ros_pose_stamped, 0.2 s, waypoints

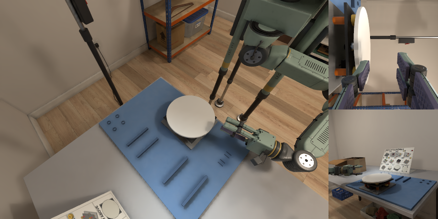R 567 117 130, 24 -97 3, -1 3 100, 42. Base. Camera 894 138 666, -34 -40 -85, -71 70 -4
pose: {position: {x: 0.5673, y: 0.1171, z: 0.1297}, orientation: {x: 0.690, y: 0.084, z: 0.089, w: 0.713}}
gripper: {position: 0.0422}
base: {forward: 0.0000, left: 0.0000, turn_left: 0.000}

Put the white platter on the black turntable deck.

pose: {position: {x: 0.5670, y: 0.1221, z: 0.1746}, orientation: {x: 0.689, y: 0.083, z: 0.088, w: 0.714}}
gripper: {position: 0.0499}
